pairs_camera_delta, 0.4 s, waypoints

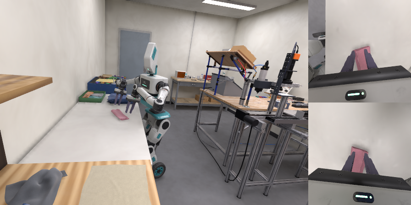R -412 17 1728, -28 96 7, 74 17 65, 36. L -250 91 1511, -36 90 24, -79 -15 -59, 36. Base. Camera 1455, 9 -95 -29

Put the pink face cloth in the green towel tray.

R: position x=-14 y=-18 z=-5 rotation rx=+10.8 ry=-22.7 rz=-1.9 | L: position x=+31 y=-38 z=-59 rotation rx=+5.9 ry=+0.6 rz=-6.4 | base forward=+0 left=+0 turn_left=+0.0
